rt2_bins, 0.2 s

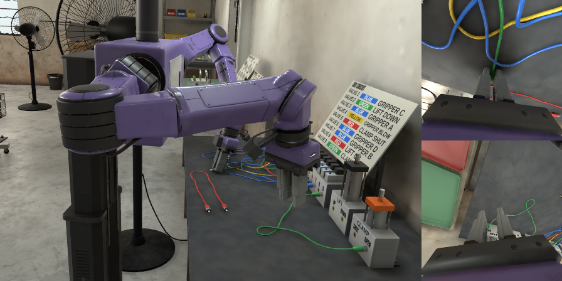R 427 -359 213, 14 14 -98, -70 72 0, 23. L 251 269 18, -25 -14 -96, 49 -87 0, 12. Base. Camera 305 -1079 541, -6 95 -30, 100 8 5

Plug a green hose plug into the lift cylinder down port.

0 128 128 128 128 128 128 192 128 123 134 128 128 136 254 128 128 128
